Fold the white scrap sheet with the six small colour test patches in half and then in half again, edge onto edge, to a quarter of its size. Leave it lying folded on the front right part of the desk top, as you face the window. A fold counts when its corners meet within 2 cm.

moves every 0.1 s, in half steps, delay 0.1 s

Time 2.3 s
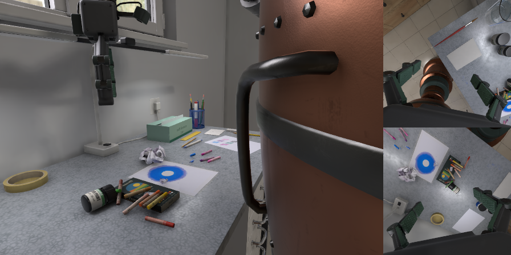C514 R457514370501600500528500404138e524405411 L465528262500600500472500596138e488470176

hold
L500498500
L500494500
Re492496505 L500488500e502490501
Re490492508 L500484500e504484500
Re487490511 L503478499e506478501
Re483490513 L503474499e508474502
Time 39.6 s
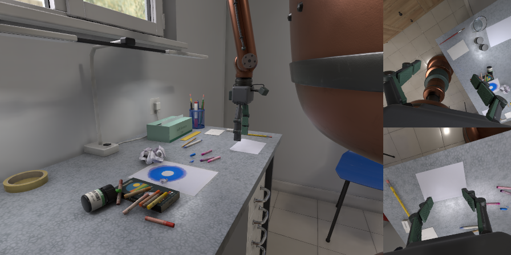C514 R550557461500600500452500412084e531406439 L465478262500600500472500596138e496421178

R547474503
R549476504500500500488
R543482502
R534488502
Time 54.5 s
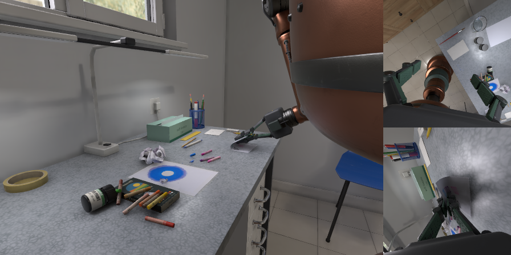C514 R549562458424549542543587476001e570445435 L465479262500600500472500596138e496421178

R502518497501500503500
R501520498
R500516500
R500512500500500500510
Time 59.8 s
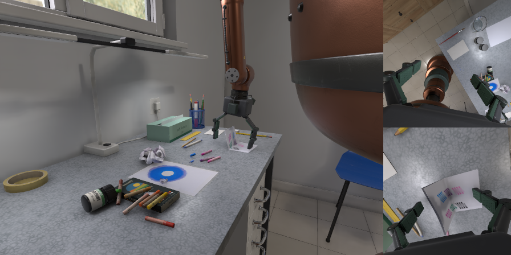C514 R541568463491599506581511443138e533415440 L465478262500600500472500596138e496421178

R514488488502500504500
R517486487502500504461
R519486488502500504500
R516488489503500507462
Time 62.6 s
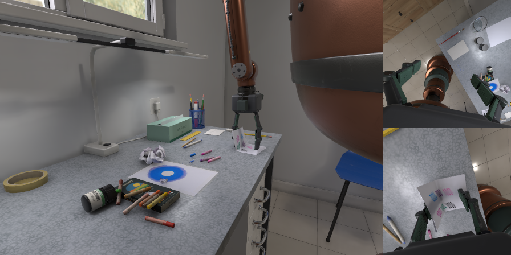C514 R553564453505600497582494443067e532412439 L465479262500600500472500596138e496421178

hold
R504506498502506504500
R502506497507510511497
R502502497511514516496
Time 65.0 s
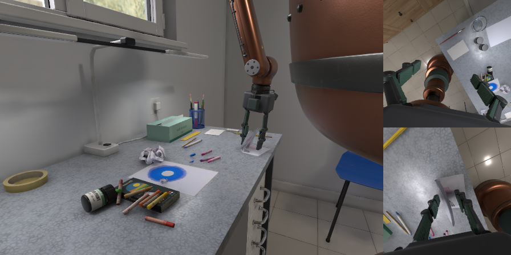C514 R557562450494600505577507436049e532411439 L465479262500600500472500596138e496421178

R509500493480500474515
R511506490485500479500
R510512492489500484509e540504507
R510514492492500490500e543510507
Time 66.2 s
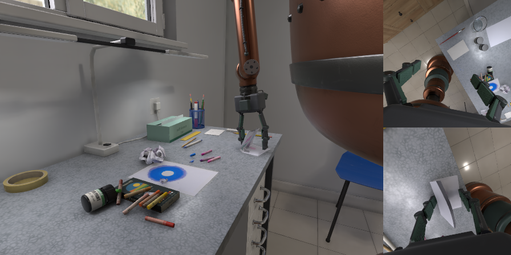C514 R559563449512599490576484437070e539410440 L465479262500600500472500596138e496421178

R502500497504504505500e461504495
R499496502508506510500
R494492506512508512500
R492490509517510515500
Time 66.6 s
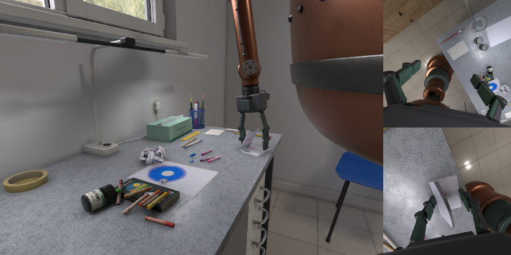C514 R559563448509599491576487436070e535411440 L465478262500600500472500596138e496421178

R493490508521510520500
R496498507522508522500
R500506504520504521500
R503510502516502516500
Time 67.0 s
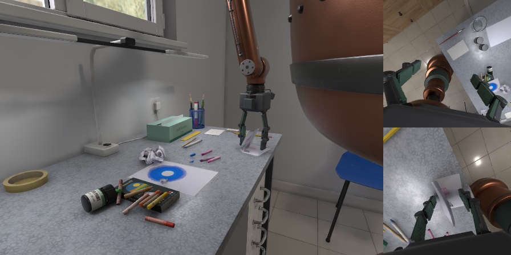C514 R558562449499600501573501432070e532411439 L465478262500600500472500596138e496421178

R503510499510502511494
R495504501509500508500
R484500504509500508488
R477500507512500512500
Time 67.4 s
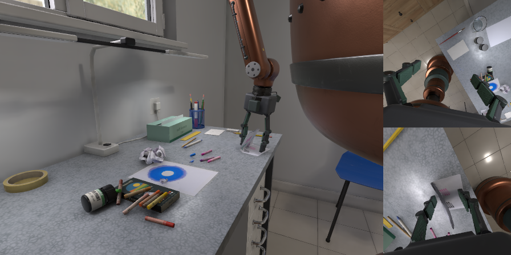C514 R558563449491599508572512431064e533414440 L465478262500600500472500596138e496421178

R476498509511500513490
R481500508510500511500
R486502503507500509490
R490502501502500504500
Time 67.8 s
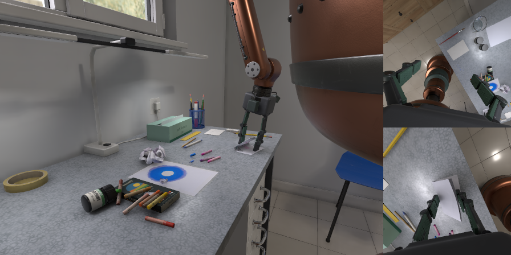C514 R555563451486598513571519432051e533414440 L465479262500600500472500596138e496421178

R493504500498500499500
R495504501496500495497
R495506501494500494500
R495506501492500490500
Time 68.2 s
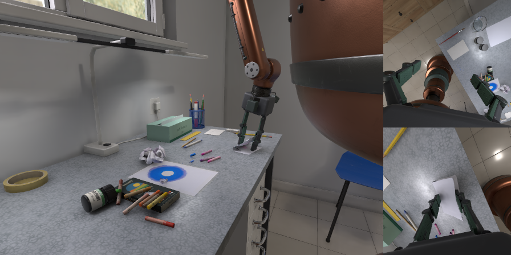C514 R554563451486598514571520432042e533414440 L465478262500600500472500596138e496421178

R495508501488500488500
R495510501485500486500
R495510504483500485500
R495510501484500484500
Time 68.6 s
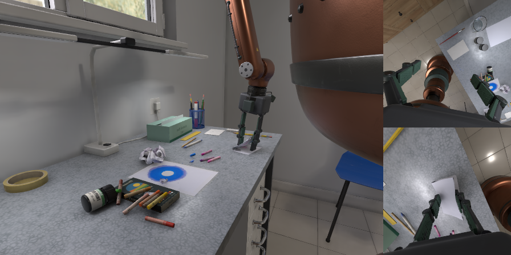C514 R553563451492599508572512431042e531413439 L465478262500600500472500596138e496421178

R495510501486500485500
R496508502488500486500
R496506502490500489500
hold
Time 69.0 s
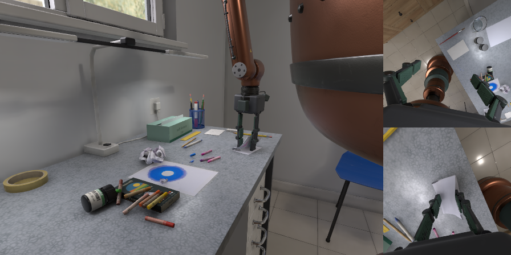C514 R553564451500600500572500431041e530412439 L465478262500600500472500596138e496421178

hold
hold
hold
R503504495493500496512
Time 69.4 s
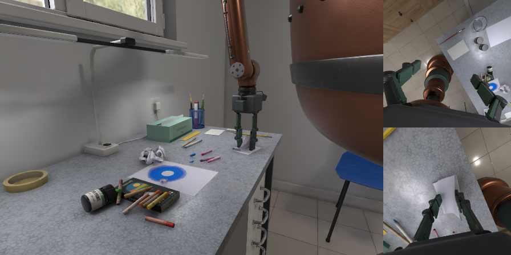C514 R552564452502600498572497431041e531412439 L465479262500600500472500596138e496421178

R508504491491500492523
R512504488490500489500
R512504488493500491529
R512504488494500494500
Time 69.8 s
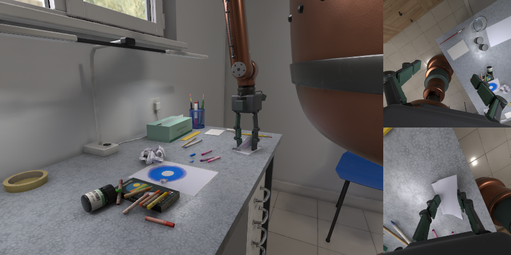C514 R553564451505600495572493431054e532411439 L465478262500600500472500596138e496421178

R512504488494500494516
R511502490
R508500491
R507494492498500499497
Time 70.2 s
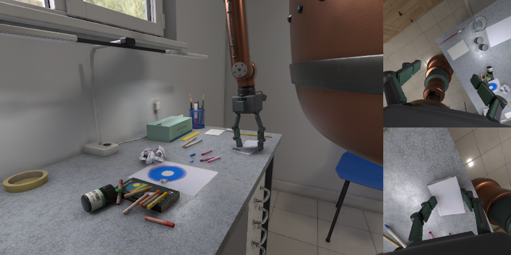C514 R554564450508599492572489431079e534412440 L465478262500600500472500596138e496421178

R505486496
R504474498500500500500
R501460498502500501497
R498440499508500507500
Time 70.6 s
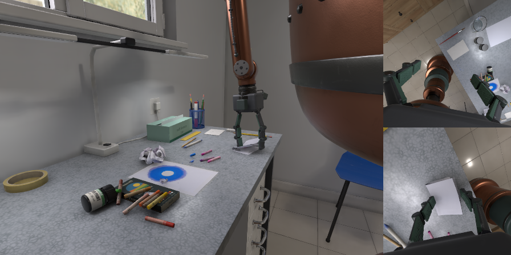C514 R555563449508599492572488431078e534410440 L465478262500600500472500596138e496421178

R496422502513504513496
R494420506513526513500
R489428510512554512497
R484444516506582506500
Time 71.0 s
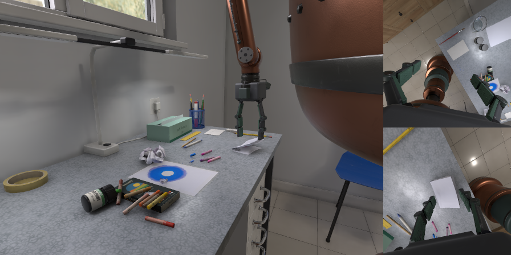C514 R555552449503600498570496429072e528400437 L465478262500600500472500596138e496421178

R477458519502598504500
R475474522500604500500
R475486522500608500497
R477500523498608499500
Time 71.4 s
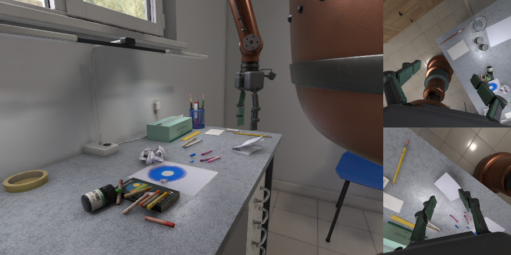C514 R551544452500600500528500404069e523394434 L465478262500600500472500596138e496421178

R477510523499608502500
R478524522499608502500
R479532520500606500500
R484532516500588500500
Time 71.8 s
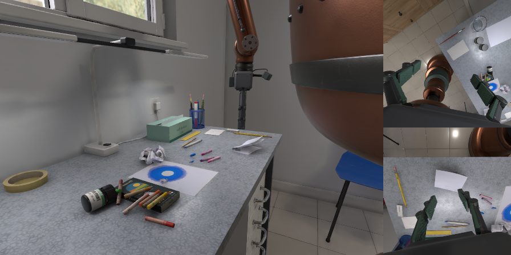C514 R548545456500600500469500405066e523395434 L465478262500600500472500596138e496421178

R488526512500564500500
R494516506500536500500
hold
R499500502500506500500
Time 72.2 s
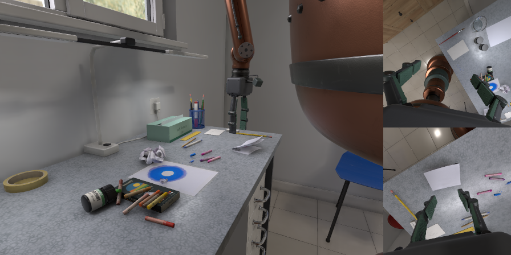C514 R545550458500600499433500426066e526398436 L465478262500600500472500596138e496421178

hold
hold
R500500500
R501506498
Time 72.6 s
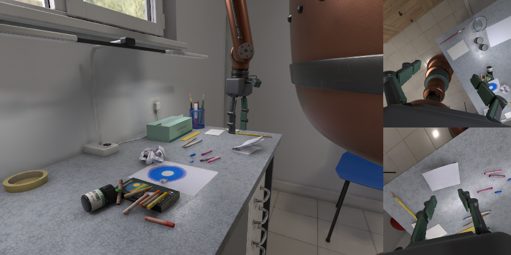C514 R545550458500600499431500428066e527399436 L465478262500600500472500596138e496421178

R502516497
R506530494502500501506
R510544492
R513552489500500500506
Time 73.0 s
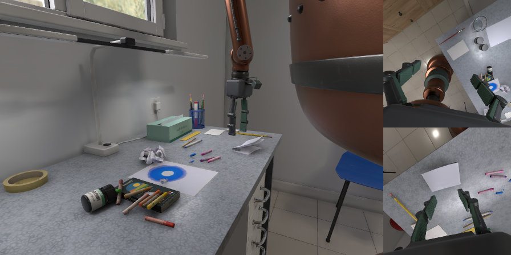C514 R546552458500600500431500428068e528400437 L465478262500600500472500596138e496421178

R513550487
R511542490
R510534492
R509530493
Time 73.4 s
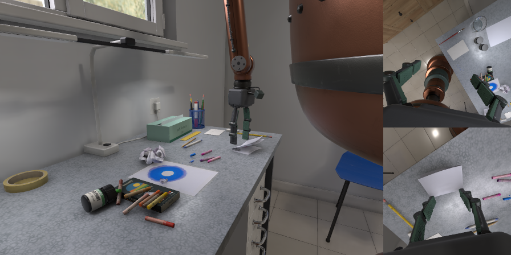C514 R548560456500600499431499428074e531407439 L465478262500600500472500596138e496421178

R506526494
R505524496
R502522497
R501520498
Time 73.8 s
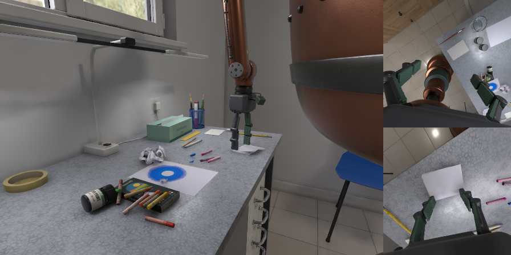C514 R549564455500600499431499428074e532412439 L465478262500600500472500596138e496421178

R501522498500500500500
R501522498
hold
hold
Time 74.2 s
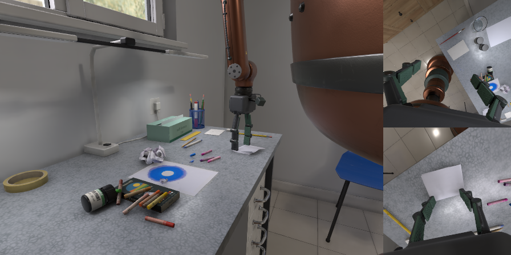C514 R549565455500600500431500428076e532413439 L465479261500600500472500596138e496421178

hold
R501514498
R501506498
R501494498
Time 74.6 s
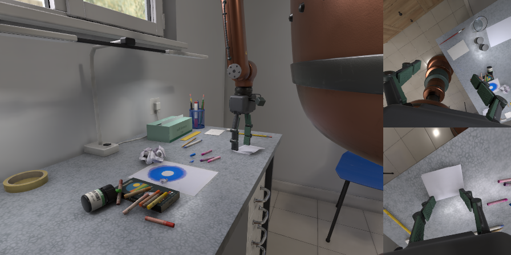C514 R549565455500600500431500428075e532412439 L465479262500600500472500596138e496422178

R501482498
R501468498
R501458498
R504448498
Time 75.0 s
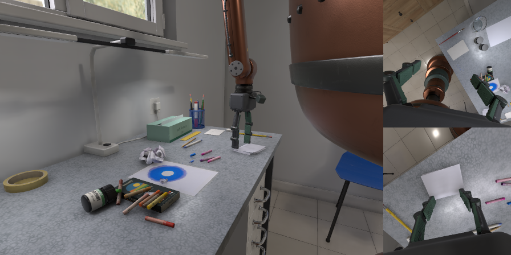C514 R549562455500600500431500428074e531410439 L465478262500600500472500596138e496422178

R507444492
R508450491
R508462491
R504478493
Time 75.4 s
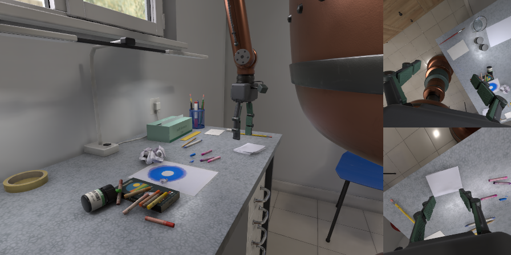C514 R550554454500600500431500428074e529402438 L465478262500600500472500596138e496421178

hold
hold
hold
hold
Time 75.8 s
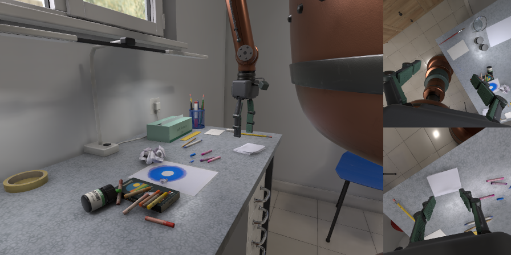C514 R550552454500600500431500428074e527400437 L465478262500600500472500596138e496421178

R505496496500500500507
R509492493500500500520
R514486488
R516482484500500500525
R521480480
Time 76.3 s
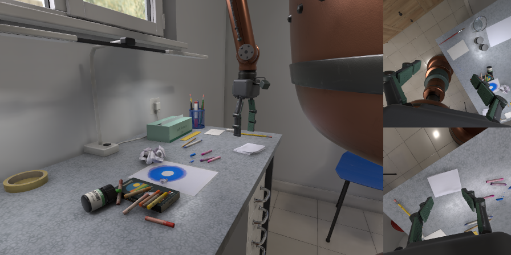C514 R551551453500600500431500427090e527400437 L465478262500600500472500596138e496421178

R521480480500500500521
R521480480
R521478480500500500522
R521478480
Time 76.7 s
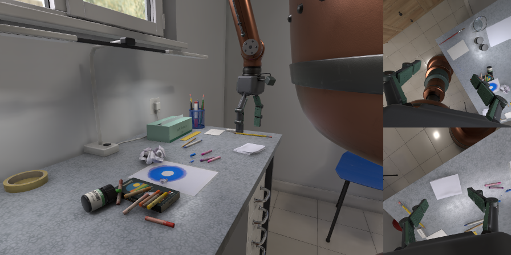C514 R554548450500600500431500428119e526397436 L465478262500600500472500596138e496421178

R521480480500500500512
R516484484
R512488488
R507492492
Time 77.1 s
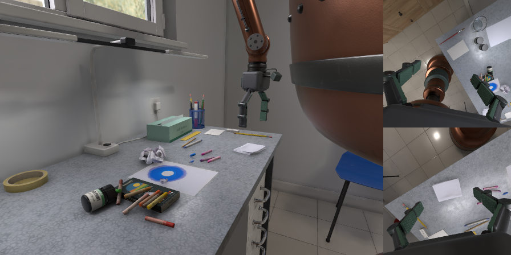C514 R557544447500600500431500427138e524396435 L465478262500600500472500596138e496421178

hold
hold
hold
hold
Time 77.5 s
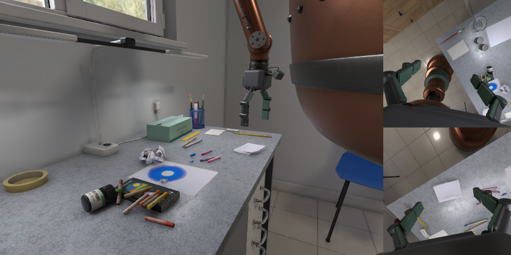C514 R558543446500600500431500427138e524395435 L465478262500600500472500596138e496421178

hold
hold
hold
hold
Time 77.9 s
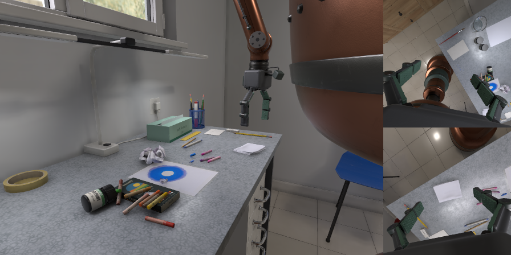C514 R558543446500600500431500427138e524395435 L465478262500600500472500596138e496421178

hold
hold
hold
hold
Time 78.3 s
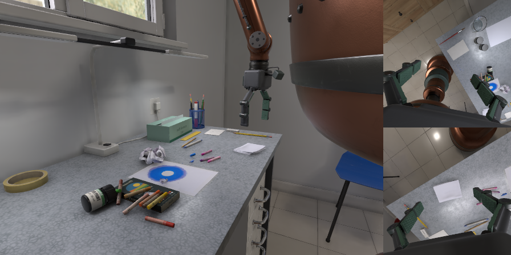C514 R558543446500600500431500427138e524395435 L465478262500600500472500596138e496421178

done
